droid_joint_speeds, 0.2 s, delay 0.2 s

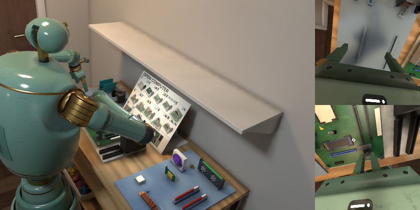R joints 62 23 -83 126 104 -128 159, 305 -52 61, 0 0 -100, -28 -96 0, 19. L joints 50 64 -45 118 96 -104 67, 468 320 123, 25 -4 -97, -17 -98 0, 110. Torso joints 300. Base. Camera -404 -942 964, 68 51 -53, 66 -75 11

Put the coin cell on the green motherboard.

[0.00, 0.00, 0.00, 0.00, 0.00, 0.00, 0.00, 0.87, 0.00, 0.00, 0.00, 0.00, 0.00, 0.00, 0.00, 0.00, 0.000, 0.000, 0.000, 0.00]
